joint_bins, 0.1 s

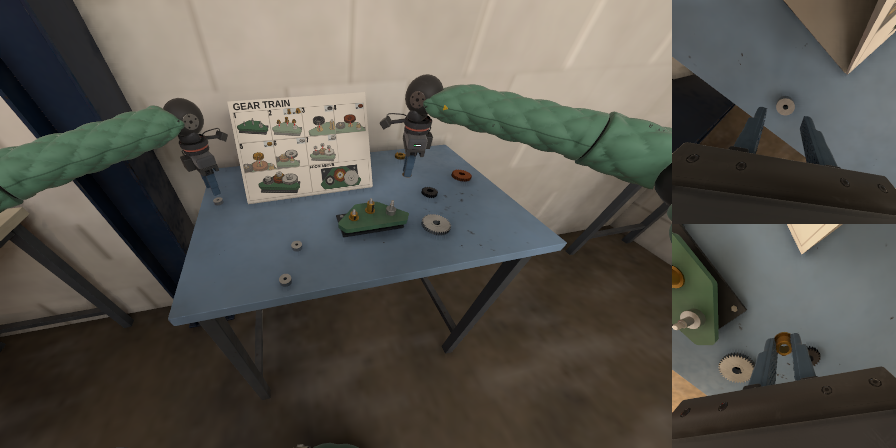R joints 91 43 -86 99 -90 94 -29, 812 -185 105, 1 -1 -100, 100 -7 1, 19. L joints 82 63 -79 104 87 -94 -4, 763 409 59, 0 0 -100, -71 -71 0, 44. Torso joints 586. Camera 147 5 490, 73 3 -68, 4 -100 0

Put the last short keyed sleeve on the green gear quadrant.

128 129 129 138 129 129 116 0 128 128 128 128 128 128 128 103 128
